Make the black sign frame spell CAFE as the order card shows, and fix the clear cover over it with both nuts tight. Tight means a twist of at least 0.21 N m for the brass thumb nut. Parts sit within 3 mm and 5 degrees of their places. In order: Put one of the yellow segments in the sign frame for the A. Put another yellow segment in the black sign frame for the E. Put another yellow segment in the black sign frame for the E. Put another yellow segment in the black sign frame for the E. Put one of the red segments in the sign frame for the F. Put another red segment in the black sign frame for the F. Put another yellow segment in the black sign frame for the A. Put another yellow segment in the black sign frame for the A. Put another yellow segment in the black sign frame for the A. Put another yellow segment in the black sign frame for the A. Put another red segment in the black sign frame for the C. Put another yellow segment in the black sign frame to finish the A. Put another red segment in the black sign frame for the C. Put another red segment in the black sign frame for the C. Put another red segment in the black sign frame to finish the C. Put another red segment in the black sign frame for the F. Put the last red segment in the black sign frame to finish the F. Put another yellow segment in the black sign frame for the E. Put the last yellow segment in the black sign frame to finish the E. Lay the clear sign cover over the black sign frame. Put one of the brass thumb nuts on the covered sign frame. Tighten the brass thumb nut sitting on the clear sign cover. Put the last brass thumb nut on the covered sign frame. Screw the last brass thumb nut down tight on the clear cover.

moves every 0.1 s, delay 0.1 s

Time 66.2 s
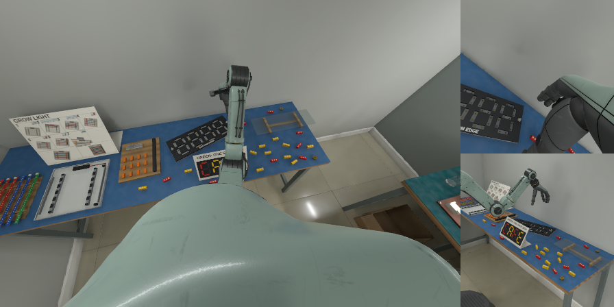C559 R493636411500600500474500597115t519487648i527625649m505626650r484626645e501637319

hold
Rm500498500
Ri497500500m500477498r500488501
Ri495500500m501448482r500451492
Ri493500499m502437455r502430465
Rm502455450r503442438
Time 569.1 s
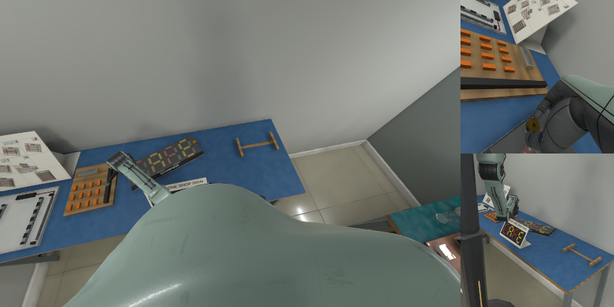C559 R352700345499600500414499552015t519533648i522580650m508554578r487551570e451647284

Rt485508500i514492500m500500502r500500502
Rt491509500i508492500m500500502
Rt500509500i501492499r500500502
Rt506509499i496491498
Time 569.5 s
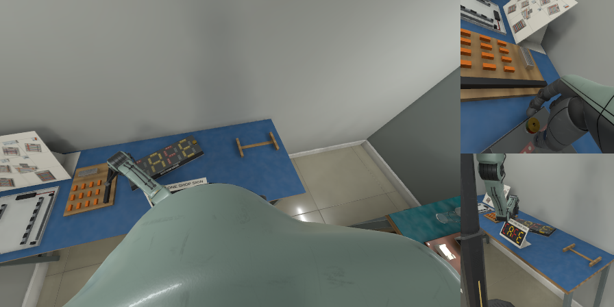C559 R352700345499600500414499552004t502540648i538572650m508554582r487551573e451647284

Rt508509499i495491498m500500501
Rt507504500i495494499
Rt508504500i495495498
Rt509503499i494495497m500500501
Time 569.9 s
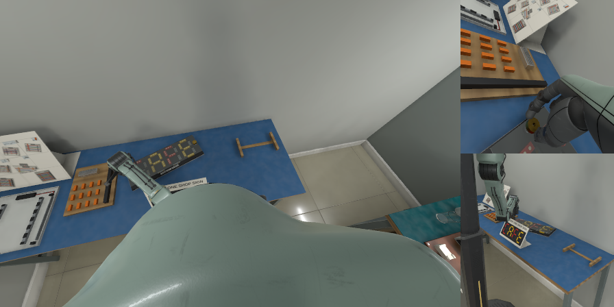C559 R352700345499600500414499552000t505544648i536569650m508554582r487551574e451647284

Rt511503499i494496498r500500501
Rt512504498i493495497
Rt512505498i492494497
Rt512506498i493493497
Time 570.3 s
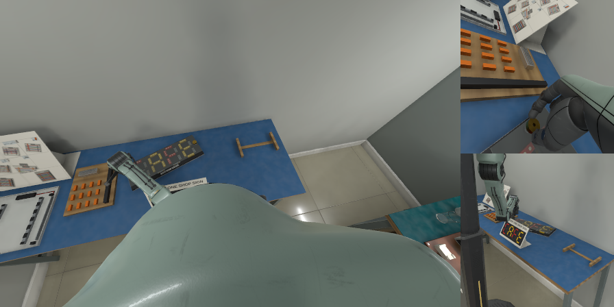C559 R352700345499600500414499552007t511538648i529575650m508554583r487551575e451647283

Rt511508498i495492498
Rt509509498
Rt505499500i498501500
Rt503496500i499503500
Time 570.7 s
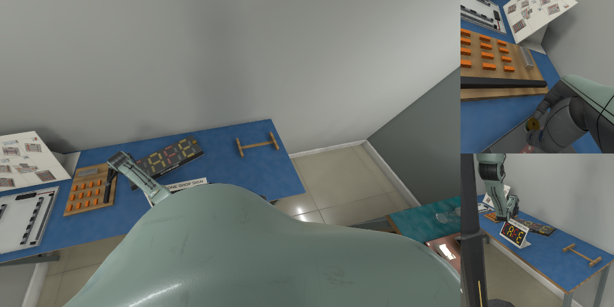C559 R352700345499600500414499552011t520536649i521578651m508554583r487551575e451647283

Rt501496499i500503499
Rt494498499i506501499
Rt486502500i512497500
Rt482507500i516493500
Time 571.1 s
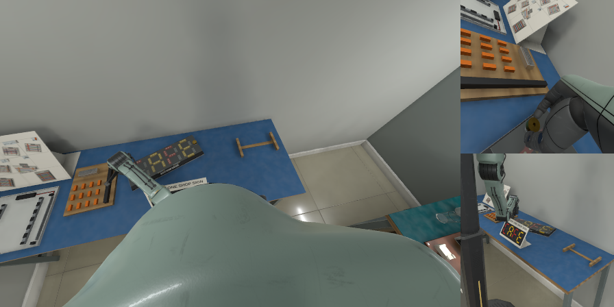C559 R352700345499600500414499552016t520532648i522580650m508554583r487551575e451647284

Rt487510500i512491500
Rt495509499i504492499
Rt503509500i497491499
Rt507509499i494491498
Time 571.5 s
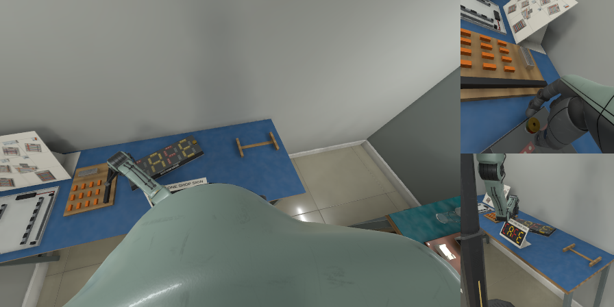C559 R352700345499600500414499552001t502542648i538570650m508554583r487551575e451647284

Rt508506500i495493498
Rt509505500i496494498
Rt509504500i495495498
Rt510504499i494495498
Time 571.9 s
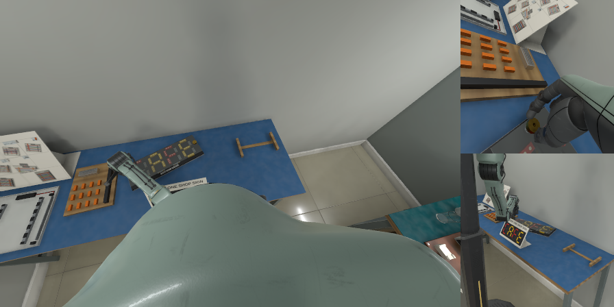C559 R352700345499600500414499552001t505542649i535570650m508554583r487551575e451647284

Rt511504498i493495497
Rt512505498i493494497
Rt512506498i493493497
Rt511507498i494492498
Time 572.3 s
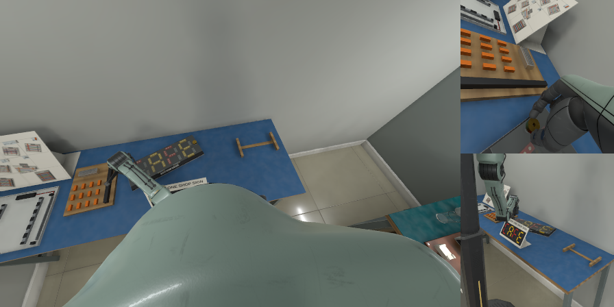C559 R352700345499600500414499552007t512538648i528575650m508554583r487551575e451647284

Rt509508497
Rt504499500i497500500
Rt503496499i499503499
Rt501495500i499504499
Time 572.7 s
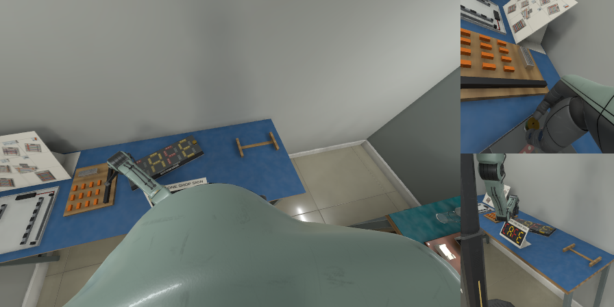C559 R352700345499600500414499552011t520535648i521577651m508554583r487551575e451647283

Rt497497500i503503500
Rt489500500i510500500
Rt483505500i515495500
Rt484509500i515491500
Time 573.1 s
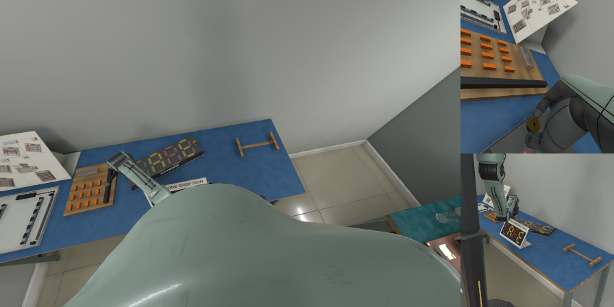C559 R352700345499600500414499552016t514532648i528580650m508554583r487551575e451647283

Rt491509500i507491500
Rt501509500i500491499
Rt507510499i495491498
R500500500t508509499i495492498
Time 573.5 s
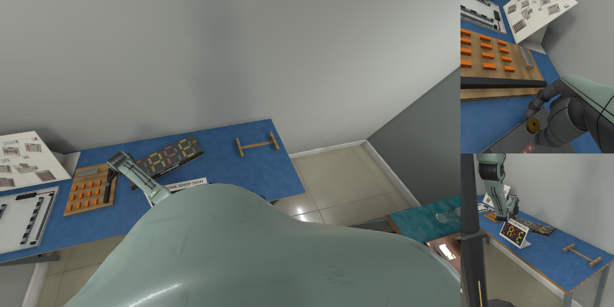C559 R352700345499600500414499552001t503542648i538570650m508554583r487551575e451647284

Rt507504500i495494498
Rt508503500i495495498
Rt509503499i494496497
Rt511503498i494496497
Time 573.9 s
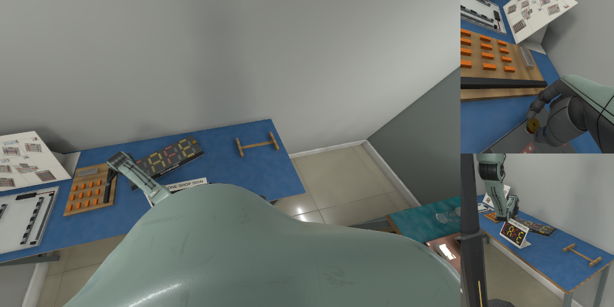C559 R352700345499600500414499552000t505543649i535570650m508554583r487551575e451647284

Rt512504498i493495497
Rt513505498i493494498
Rt512507498i493493498
Rt510508498i495492498
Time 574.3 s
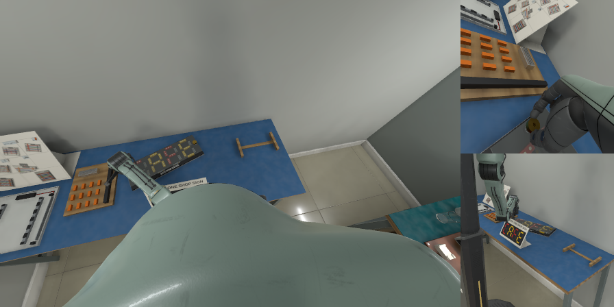C559 R352700345499600500414499552009t514537648i526576650m508554583r487551575e451647283

Rt508509498
Rt503498500i498501500
Rt502495500i499504500
Rt499496499i500503499
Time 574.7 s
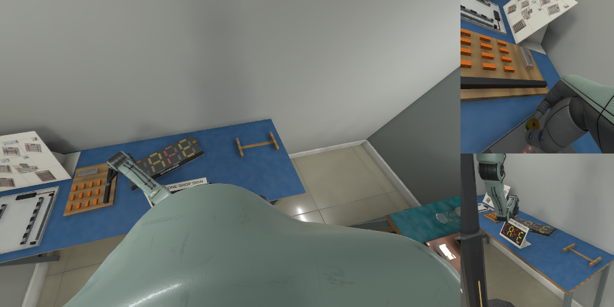C559 R352700345499600500414499552011t520536649i521577651m508554583r487551575e451647284

Rt492498499i507501499
Rt485503500i514497500
Rt483508500i516493500
Rt489509500i511491500
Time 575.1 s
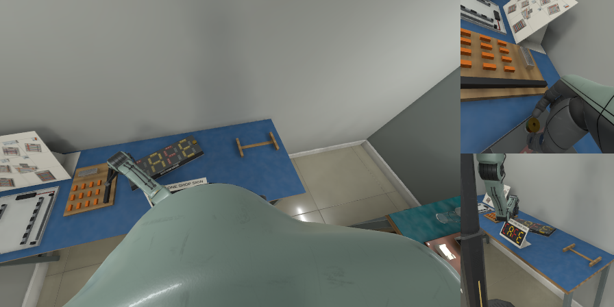C559 R352700345499600500414499552014t509533648i531578650m508554583r487551575e451647284

Rt497509500i503492499
Rt504509500i496491499
Rt507510499i494491498
Rt508505500i495493498
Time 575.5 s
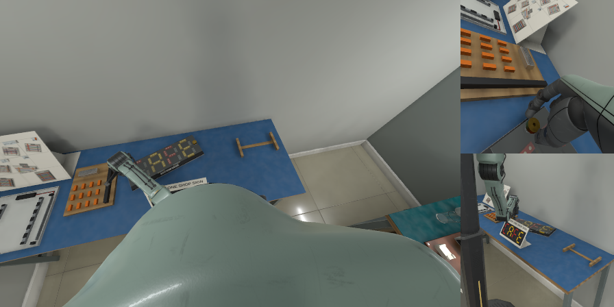C559 R352700345499600500414499552000t503543648i537570650m508554583r487551575e451647283

Rt508505500i495494498
Rt509504499i495495497
Rt511504498i494495497
Rt512504498i493495497
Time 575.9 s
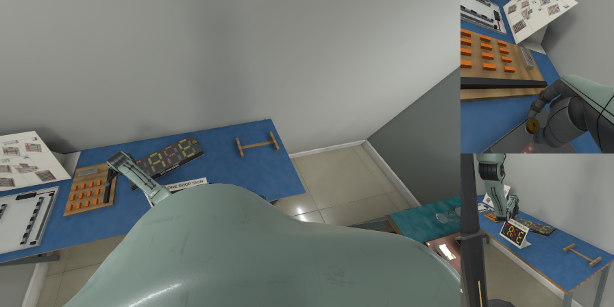C559 R352700345499600500414499552003t506541648i533572650m508554583r487551575e451647284

Rt513505498i493494497
Rt513506498i493493497
Rt511508498i494492498
Rt509509498
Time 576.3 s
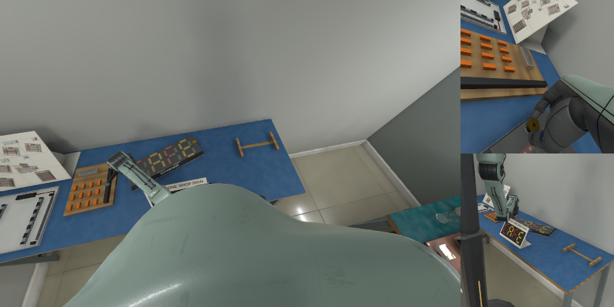C559 R352700345499600500414499552010t516536648i524577650m508554583r487551575e451647284

Rt505499500i498500500
Rt503496500i499503500
Rt501496499i499503499
Rt495497499i504502499
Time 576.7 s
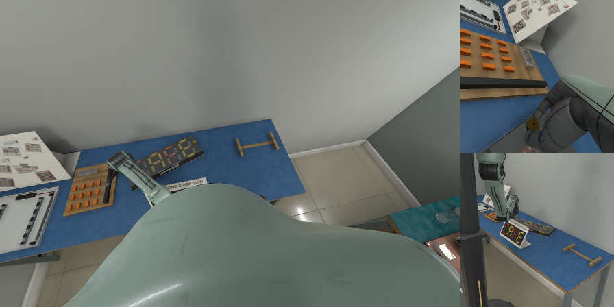C559 R352700345499600500414499552014t521533648i521579650m508554583r487551575e451647284

R500500500t487501500i511499500
Rt483506500i516494500
Rt485509500i514491500
Rt494509500i506491499
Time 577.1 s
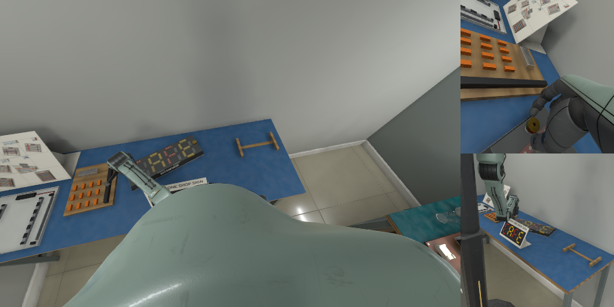C559 R352700345499600500414499552009t504537648i537575650m508554583r487551575e451647284

Rt502510500i498491499
Rt507510499i494491498
Rt509506500
Ri496494498
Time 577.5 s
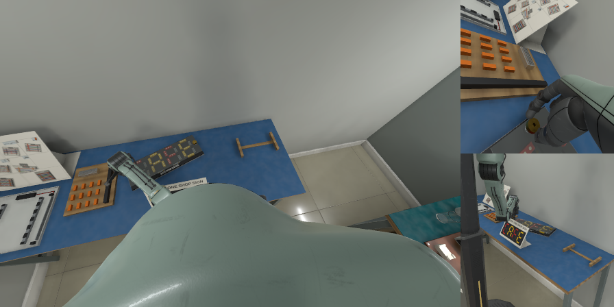C559 R352700345499600500414499552000t504543648i536570650m508554583r487551575e451647284

Rt509504500i495494498
Rt510504499i494495498
Rt512504498i493495497
Rt512505498i492495497
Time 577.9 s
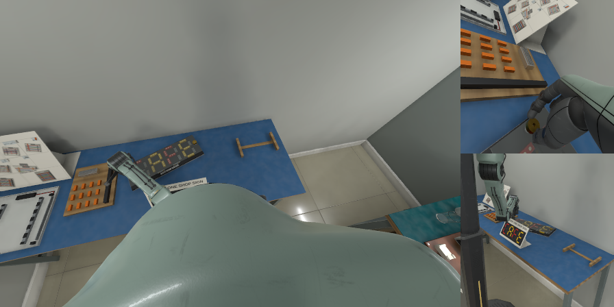C559 R352700345499600500414499552005t507540649i532573651m508554583r487551575e451647284

Rt512506498i493493497
Rt511507498i494492498
Rt509509498i496492498
Rt505500500i497500500
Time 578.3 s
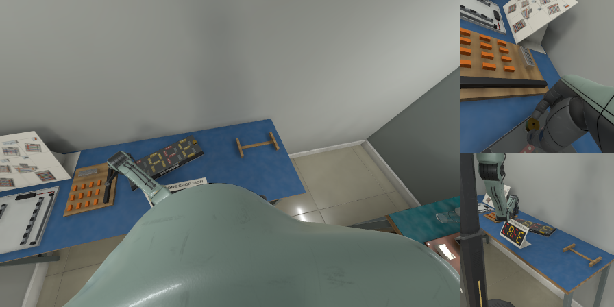C559 R352700345499600500414499552010t519536649i522576650m508554583r487551575e451647284

Rt503497499i499502499
Rt502495499i499504499
Rt498496499i502503499
Rt490499500i508501500
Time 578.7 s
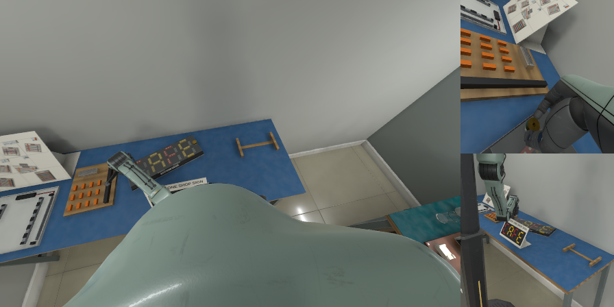C559 R352700345499600500414499552016t521532648i521580649m508554583r487551575e451647284

Rt483505500i514496500
Rt483509500i515492500
Rt490509500i509491500
R500500500t499509500i501491500
